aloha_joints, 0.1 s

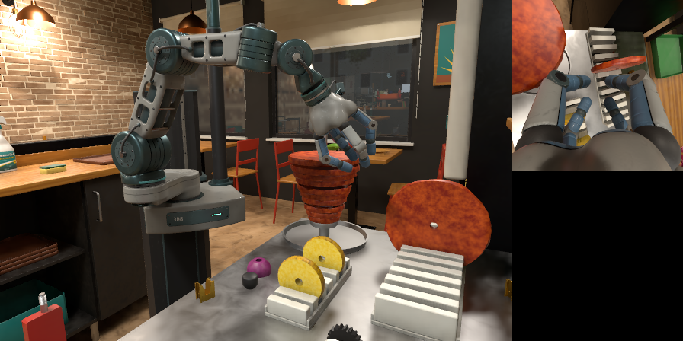R joints 35 -79 21 82 -31 44 84, 479 358 263, 6 57 -82, 98 -19 -6, 41, tips 0 -30 158, 30 0 157, 0 30 158, -30 0 158. Torso joints 564. Base. Camera 1122 -96 382, -93 31 -19, 32 95 -3
[0.619, -1.373, 0.373, 1.434, -0.550, 0.766, 1.469, 0.26, 0.000, -0.030, 0.158, 0.030, 0.000, 0.157, 0.000, 0.030, 0.158, -0.030, 0.000, 0.158, 0.564, 0.000, 0.000, 0.000]

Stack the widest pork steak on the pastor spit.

[0.300, -1.253, 0.493, 1.154, -0.182, 1.093, 1.289, 0.26, 0.000, -0.030, 0.158, 0.030, 0.000, 0.157, 0.000, 0.030, 0.158, -0.030, 0.000, 0.158, 0.564, 0.000, 0.000, 0.000]
